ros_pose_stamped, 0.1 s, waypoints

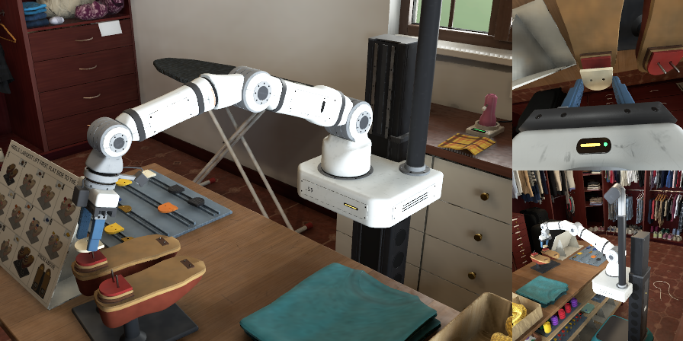R 875 -28 197, 33 -5 -94, 12 99 -1, 52. Base. Camera 1305 980 806, -61 -68 -41, -74 68 -2
pose: {position: {x: 0.8748, y: -0.0277, z: 0.1975}, orientation: {x: 0.060, y: 0.983, z: -0.014, w: 0.171}}
gripper: {position: 0.0518}
base: {forward: 0.0000, left: 0.0000, turn_left: 0.000}

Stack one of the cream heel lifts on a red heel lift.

pose: {position: {x: 0.8736, y: -0.0281, z: 0.1734}, orientation: {x: 0.061, y: 0.983, z: -0.014, w: 0.170}}
gripper: {position: 0.0423}
base: {forward: 0.0000, left: -0.0001, turn_left: 0.001}
